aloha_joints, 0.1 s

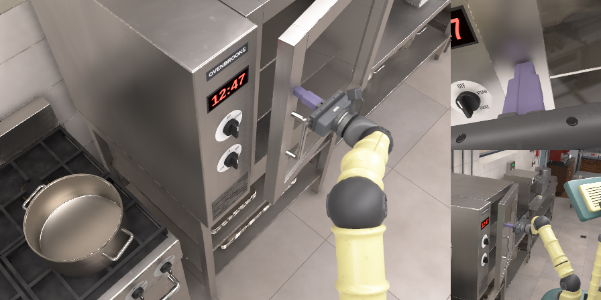R joints 36 46 -29 88 126 77 -129, 608 -445 541, 100 0 0, 0 -100 0, 0. Torso joints 928. Camera 166 237 1447, 41 -39 -82, -71 -70 -2
[0.628, 0.805, -0.508, 1.540, 2.201, 1.346, -2.243, 0.00, 0.928]

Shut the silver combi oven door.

[0.612, 0.817, -0.500, 1.507, 2.215, 1.312, -2.232, 0.01, 0.928]
